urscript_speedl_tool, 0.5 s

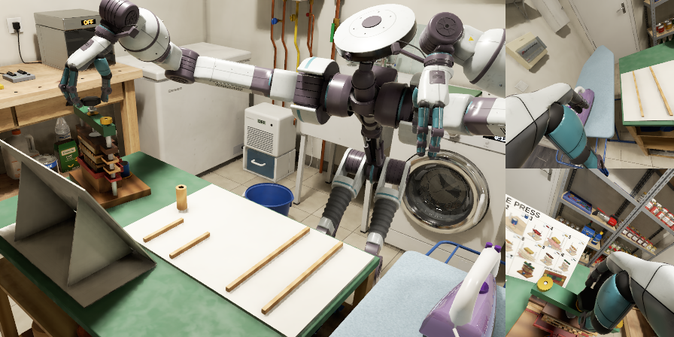R -447 393 1229, 0 100 2, -82 1 -57, 54, tips 21 21 153, 34 95 155, 9 96 154. L 412 398 997, 0 100 0, 18 0 98, 119, tips 21 14 152, 30 -130 154, 6 -130 154. Camera 684, 1 44 90, 100 -3 0

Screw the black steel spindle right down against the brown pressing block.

speedl(in_tool([-0.001, 0.000, 0.001, -0.01, 0.00, -1.81]), a=5) # right
rq_move(125) # right
set_thumb([0.001, 0.002, 0.000]) # right
set_index([0.000, 0.002, 0.000]) # right
set_middle([0.000, 0.000, 0.000]) # right
speedl(in_tool([0.000, 0.000, 0.000, 0.00, 0.00, 0.00]), a=5) # left
rq_move(0) # left
set_thumb([0.000, 0.000, 0.000]) # left
set_index([0.000, 0.000, 0.000]) # left
set_middle([0.000, 0.000, 0.000]) # left
